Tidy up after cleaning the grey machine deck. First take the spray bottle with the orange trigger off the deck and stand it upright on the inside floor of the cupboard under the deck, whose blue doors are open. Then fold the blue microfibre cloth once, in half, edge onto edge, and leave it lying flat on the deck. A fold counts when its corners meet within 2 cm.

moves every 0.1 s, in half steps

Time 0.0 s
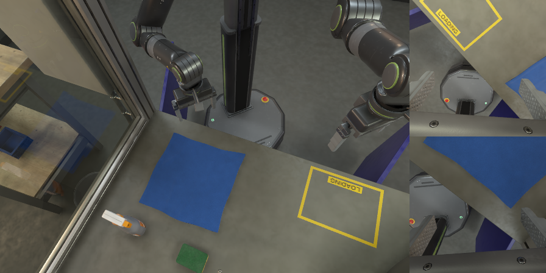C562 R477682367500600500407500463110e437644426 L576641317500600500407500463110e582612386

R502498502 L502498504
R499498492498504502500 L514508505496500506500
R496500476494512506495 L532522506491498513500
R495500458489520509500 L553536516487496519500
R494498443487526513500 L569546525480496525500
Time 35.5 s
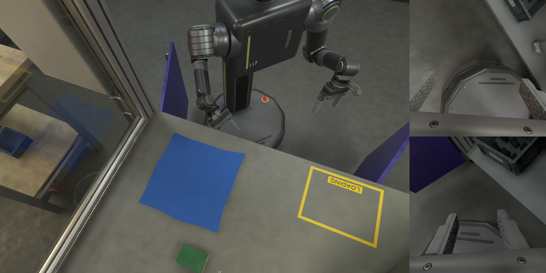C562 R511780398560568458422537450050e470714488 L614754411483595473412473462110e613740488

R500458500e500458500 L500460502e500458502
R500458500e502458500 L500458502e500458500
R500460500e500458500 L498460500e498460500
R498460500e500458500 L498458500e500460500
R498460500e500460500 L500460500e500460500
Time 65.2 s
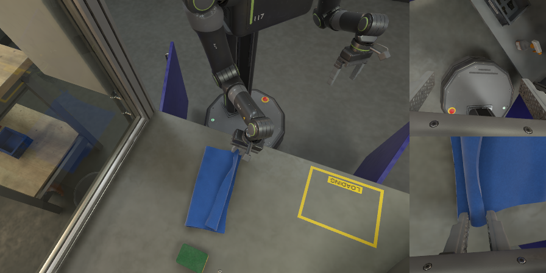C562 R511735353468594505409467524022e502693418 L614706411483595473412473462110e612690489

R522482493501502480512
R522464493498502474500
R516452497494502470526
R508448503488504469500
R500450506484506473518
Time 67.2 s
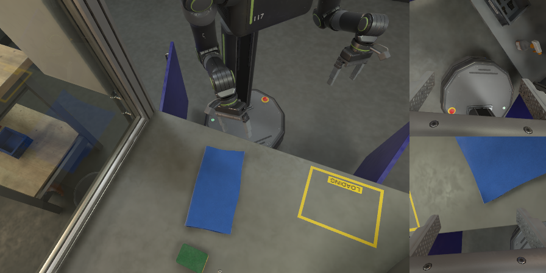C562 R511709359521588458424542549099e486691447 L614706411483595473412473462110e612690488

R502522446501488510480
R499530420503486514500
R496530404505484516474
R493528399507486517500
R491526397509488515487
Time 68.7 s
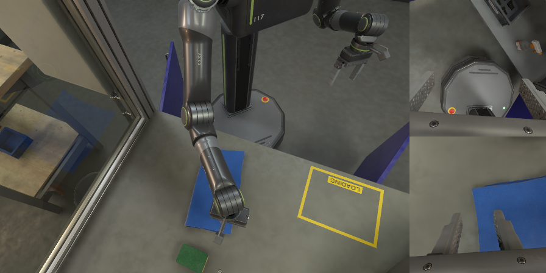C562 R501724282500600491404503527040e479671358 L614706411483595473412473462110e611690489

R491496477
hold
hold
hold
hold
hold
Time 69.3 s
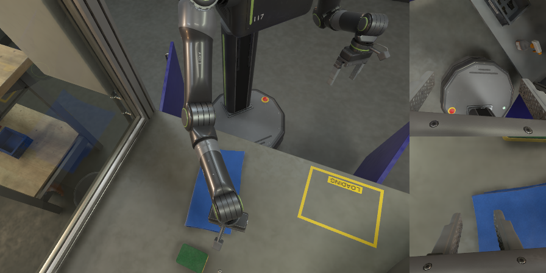C562 R500724280500600492404502527040e480668355 L614706411483595473412473462110e611690489

R502498502
hold
hold
hold
R502524500504498500500
R502548500508498501500
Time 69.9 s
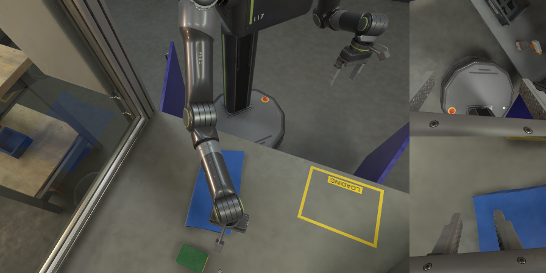C562 R501727280500600494404502526040e481667354 L614706411483595473412473462110e611690489

R500554500508498501500
R500548500504498502500
R500540504
R500530504500500500500
R500514502
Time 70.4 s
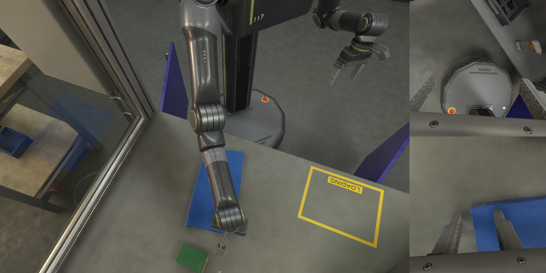C562 R501739279499600497403500526040e487662350 L614706411483595473412473462110e611690489

R500502502
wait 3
R500498504500500500490
R496498504
R492498505500500500480
R488498505
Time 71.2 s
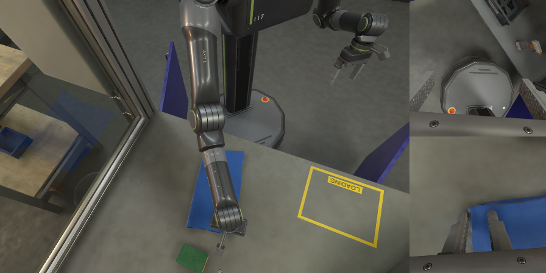C562 R500739280499600497403500526020e487662350 L614706411483595473412473462110e611690489

R490500505500500500490
R490502505500500500490
R489504507500500500492
R487508507500500500495
R490510505
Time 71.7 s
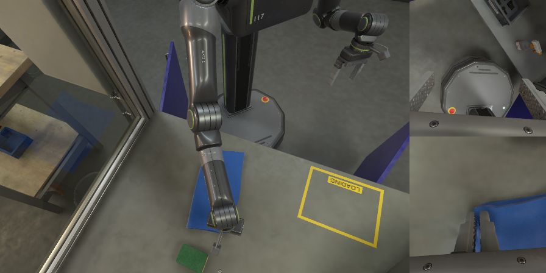C562 R497740280499600497403500526006e485663351 L614706411483595473412473462110e611690489

R492512505
R494510506
R493510508500500500490
R496510506
hold
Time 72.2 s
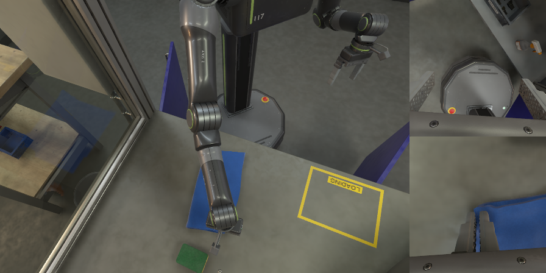C562 R497740280499600497403500526005e484663351 L614706411483595473412473462110e611690489

hold
R491488507506500500500
R485466509512500503500
R473454508514500507500
R465448508511500509500
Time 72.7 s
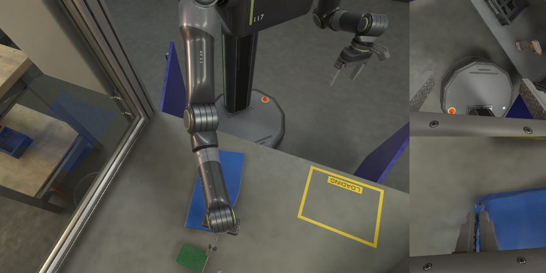C562 R493733281496600505403495526004e483662350 L614706411483595473412473462110e612690489

R461450509511500513500
R463456510511502515500
R488472503505500516500
R514494499499498516500
R522510499495498514500
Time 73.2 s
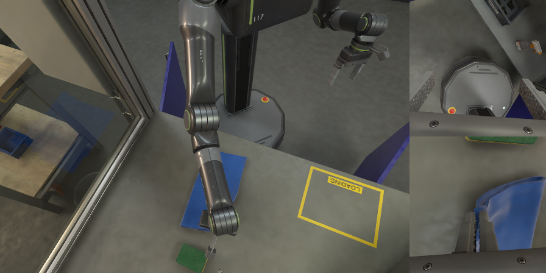C562 R489726282483598509405481525004e483659348 L614706411483595473412473462110e612690489

R514514499493500512500
R506510500495500508500
R502502502
hold
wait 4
R498496504
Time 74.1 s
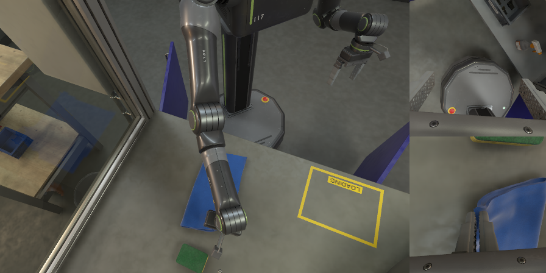C562 R491728281479598506406478525004e487660348 L614706411483595473412473462110e611690489

hold
hold
hold
R504506496494502498500
R507514488488506495500
R509522487486508493500
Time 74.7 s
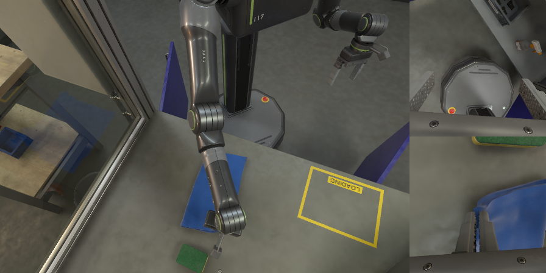C562 R491730280481598503406481528004e486660348 L614706411483595473412473462110e611690489

R509526485487508491500
R507530488487506491500
R505530492489504491515
R502520498492502493514
hold
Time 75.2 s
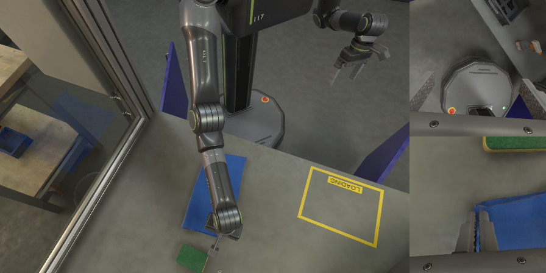C562 R493738277488599494406491534004e487661349 L614706411483595473412473462110e611690489

hold
hold
hold
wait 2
R500498502500500500482
hold
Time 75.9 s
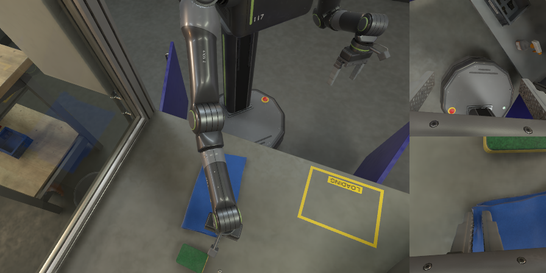C562 R493738276488599493406491534005e487661349 L614706411483595473412473462110e611690489

hold
R500496504
R496488506
R489474507
R485466509
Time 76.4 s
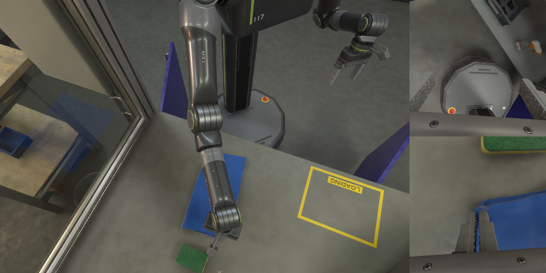C562 R492735277488599493406491534004e484663350 L614706411483595473412473462110e611690489

R485468509
R487478507
R494488504
hold
hold
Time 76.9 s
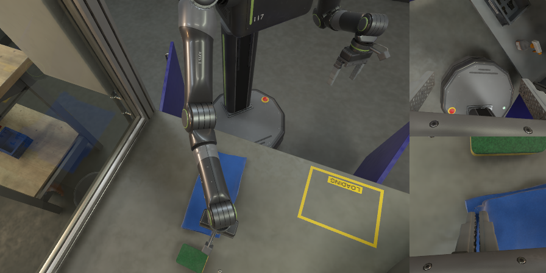C562 R490731278488599493406491534004e481665352 L614706411483595473412473462110e611690489

hold
hold
R487480507502500498500
R475462512506500498500
R467454520508500499500
R464454524510500499500
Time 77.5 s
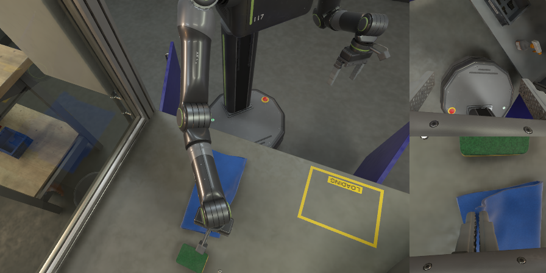C562 R485724280489599497406491534004e475665353 L614706411483595473412473462110e611690489

R468462526510500499500
R476472522508500499500
R487486515
R498494506502500500500
hold
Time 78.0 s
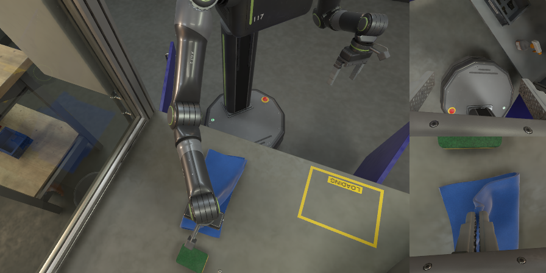C562 R480719284490599503406490533004e469665354 L614706411483595473412473462110e611690489

hold
R500498502
R500498502500500500500
R500508498500500502500
R503526492500500504500
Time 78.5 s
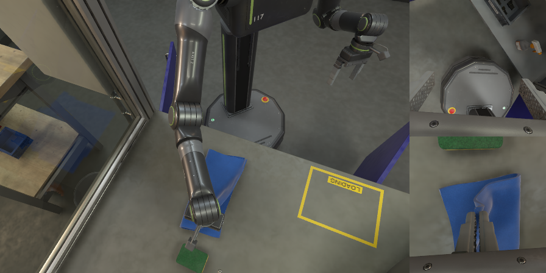C562 R480720283489599503406489533004e470664354 L614706411483595473412473462110e611690489

R507542488498500506500
R511548487494500506500
R515546485492500503500
R519546483492498503500
R519538485492498503500
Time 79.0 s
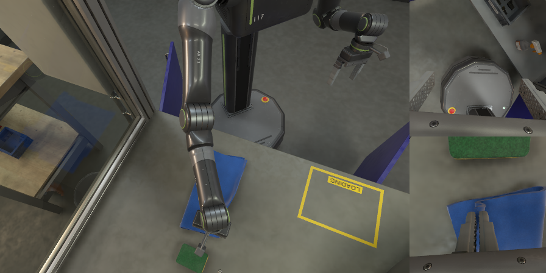C562 R484734279485599498407487533004e479663351 L614706411483595473412473462110e611690489

R521530489
R515518493496500502518
R508506499
hold
hold
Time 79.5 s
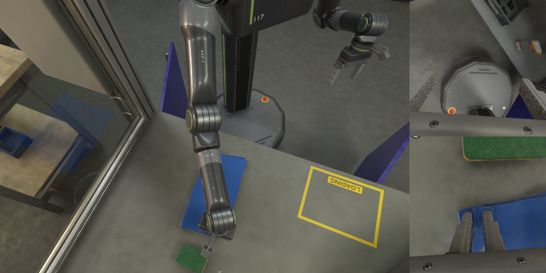C562 R487737277484599496407487534020e484660348 L614706411483595473412473462110e611690489

hold
hold
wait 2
R510474499500500500510
R520452497500498500526
R521442511498496500500
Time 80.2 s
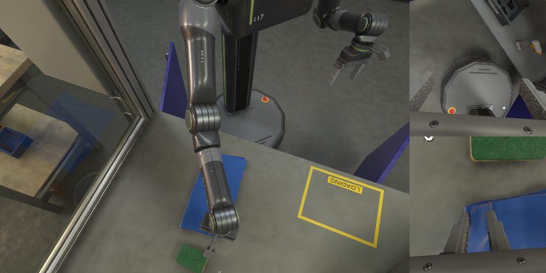C562 R489731276484599495406487533022e484661349 L614706411483595473412473462110e611690489

R516440531496494502539
R518450553492490501500
R527468576490488501535
R530480590490486499500
R530482594488486499519
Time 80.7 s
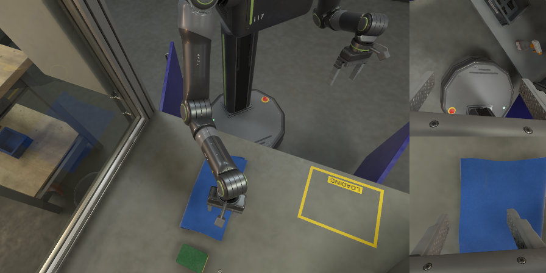C562 R496720294485598484403489523081e477677367 L614706411483595473412473462110e611690489

R528484596488488497500
R525484598488490495511
R522484598486490493500
R519484600486490493500
R517482599488492493500
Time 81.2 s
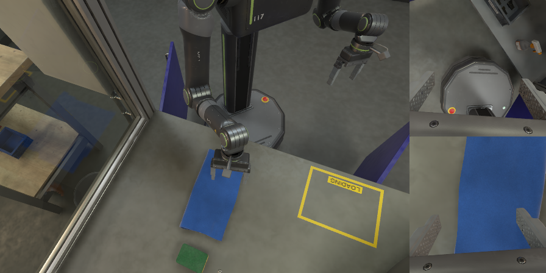C562 R502716321492595471401496515098e476691394 L614706411483595473412473462110e611690489

R515480599491492491500
R513480599493492491500
R511482599495492490500
R508480597495494490500
R504478592495498492500
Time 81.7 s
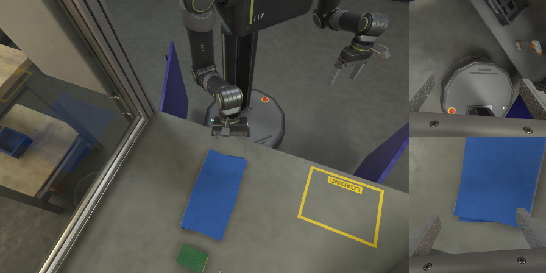C562 R505710347502593464401506508098e482695424 L614706411483595473412473462110e612690489

R501480574496498494500
R498484554498498494500
R496490532
hold
hold
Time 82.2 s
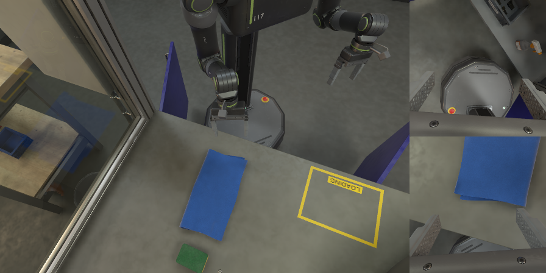C562 R505707357506593463401509508098e487693439 L614706411483595473412473462110e612690488

hold
R500498502
hold
R502504500500502500484
R509520491506504496500
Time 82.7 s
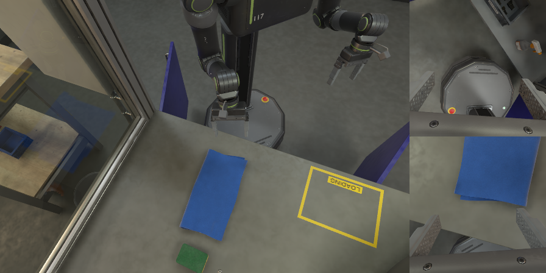C562 R506708357506593463401510509098e488693439 L614706411483595473412473462110e612690488

R517538479513508493460
R524554468519512489460
R530562464525514488460
R530562464527514488468
R530558466525514490500
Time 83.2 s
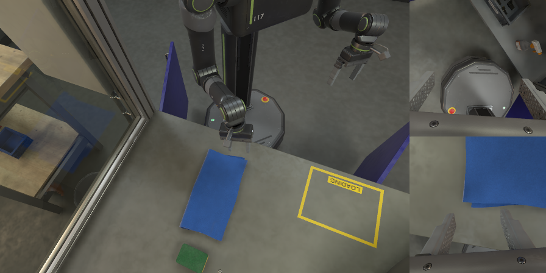C562 R514724347512598482404516523051e483695423 L614706411483595473412473462110e612690488

R528550470523514490500
R522542477519514491500
R513538485512508495500
R507534492506504496500
R502530498
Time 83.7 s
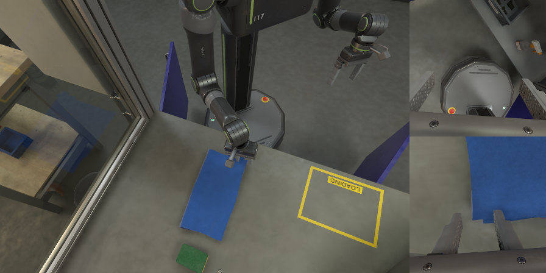C562 R518735342516599494407517534040e482695412 L614706411483595473412473462110e612690489

R500526500
R500516502
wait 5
R498500500
hold
hold
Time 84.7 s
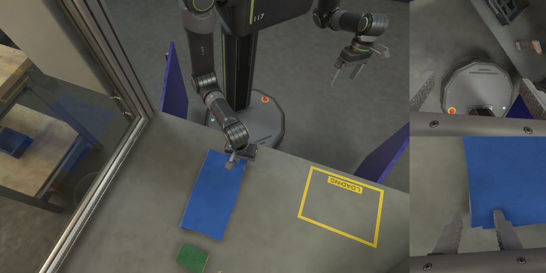C562 R518738342516599494407517533040e482695412 L614706411483595473412473462110e612690489

R498500500500500500490
R496502502
R494502504500500500480
R490502505
R490502505500500500478
R490502503
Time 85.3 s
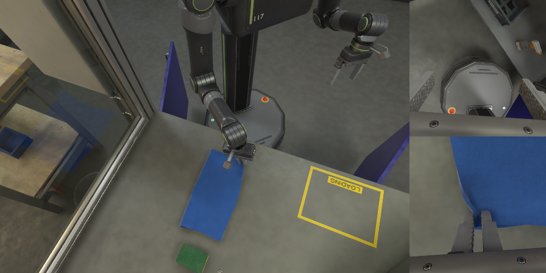C562 R517739343516599494407517533010e480695413 L614706411483595473412473462110e612690489

R490504503500500500495
R490506505500500500495
R490508505
R492508503
R494508504500500500500
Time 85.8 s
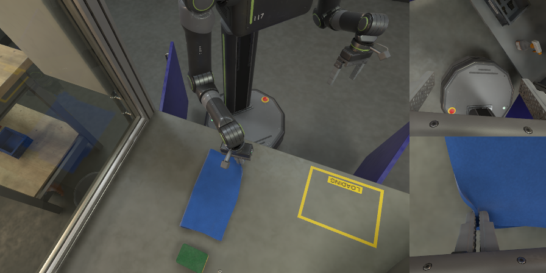C562 R515739344516598494407517533005e478695414 L614706411483595473412473462110e612690489

R496510502500500500490
hold
hold
R492490503502500502500
R485470507504500506500
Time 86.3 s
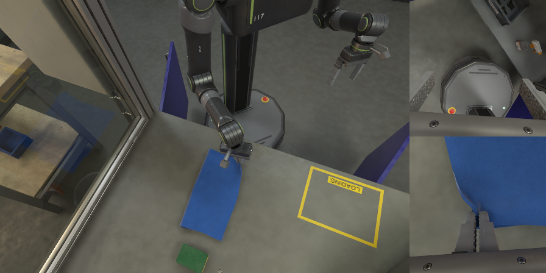C562 R513738344515599494407516533004e477695414 L614706411483595473412473462110e611690488

R479458509505500508500
R473454508505500510500
R473460510503500510500
R477470510503500508500
R485484507
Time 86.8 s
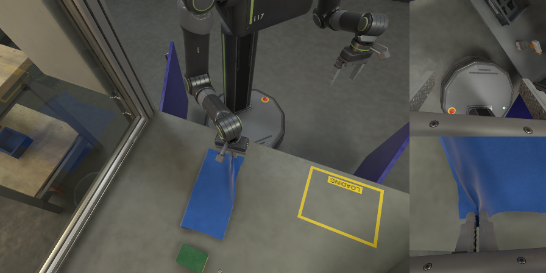C562 R507728346507600498406508534004e475694411 L614706411483595473412473462110e612690489

hold
R500500500500500502500
hold
hold
R486480505492500497500
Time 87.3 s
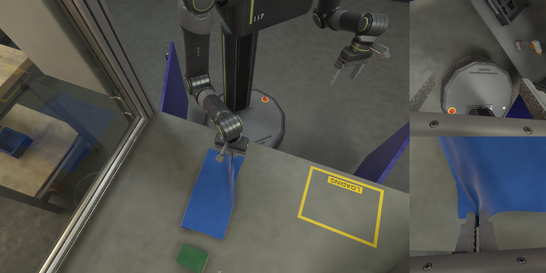C562 R507727346507600497406507534004e475694411 L614706411483595473412473462110e612690489

R473464508486500497500
R475476510488500501500
R485498511
R505524508504500506500
R520544507511500509500
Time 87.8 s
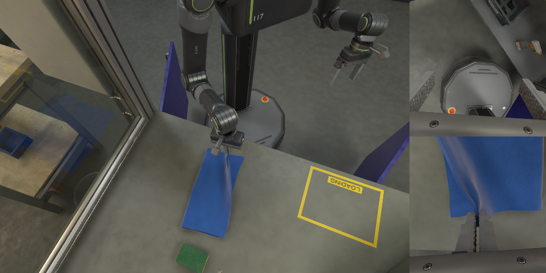C562 R504727348505600493406507534004e472694416 L614706411483595473412473462110e612690489

R530548504513500509500
R530546502511500511500
R526536500509498513500
R522526499507498513518
R512514501
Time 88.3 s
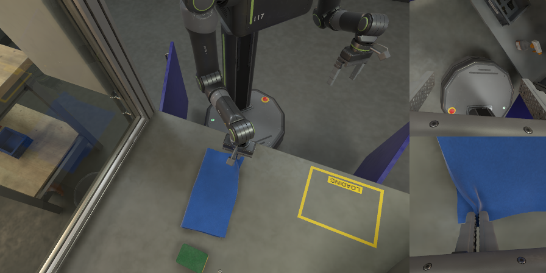C562 R512737348495600503406494533004e486695414 L614706411483595473412473462110e612690489

R502504502502500504500
R498498502
R498498500500500500500
hold
hold
hold
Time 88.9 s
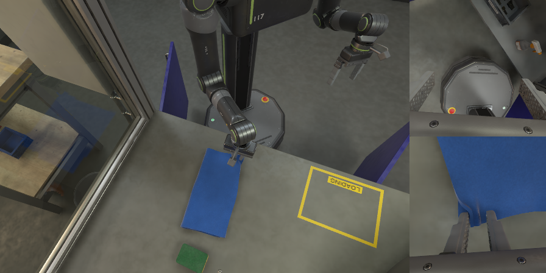C562 R511737348494600503406493533022e488695413 L614706411483595473412473462110e612690489

R510480499495500492510
R520458497491502481529
R518438503488506477500
R507428509484510477530
R503432512479518481500
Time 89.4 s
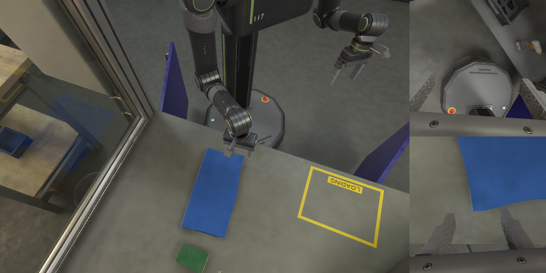C562 R515725348509599493408511537065e484695416 L614706411483595473412473462110e612690489

R503440514479524485534
R503442514479528487500
R501442514479528489500
R501444512479528487500
R499448512481526487500
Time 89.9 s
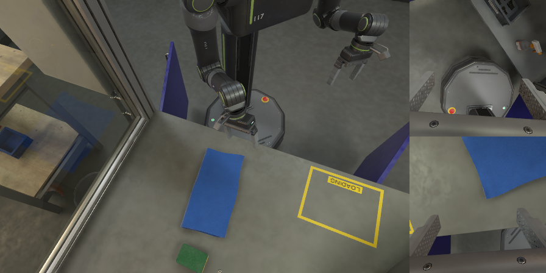C562 R516709352517594469422532554099e488695428 L614706411483595473412473462110e612690489

R497458510487520489500
R498470506490514493500
R496484504
hold
hold
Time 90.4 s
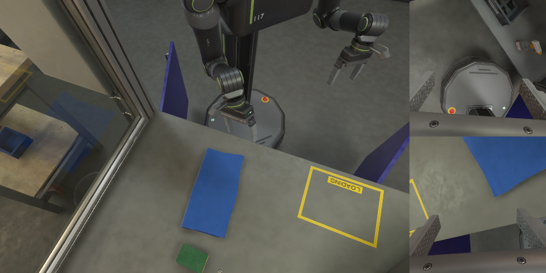C562 R515702353518590461430540560099e492694433 L614706411483595473412473462110e612690488

hold
R498512474500494504492
R496524446501490510479
R489534421503486516500
R486536407503484518466
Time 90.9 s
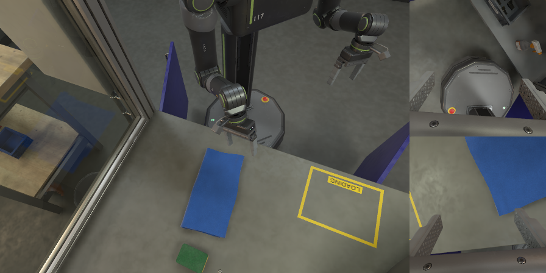C562 R514708340513592463422532554086e485695421 L614706411483595473412473462110e612690488

R483534401505484516500
R481532400507486517473
R478530402507488515500
R477530402509488513488
R475526400511488513500
